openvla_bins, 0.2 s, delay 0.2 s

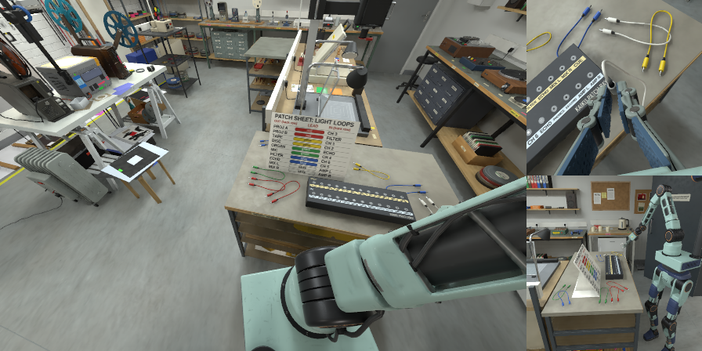R 595 155 604, 45 15 88, 72 53 -45, 10. Base. Camera 1587, 0 -65 -76

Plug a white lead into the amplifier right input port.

132 121 150 129 117 116 0 128 128 128
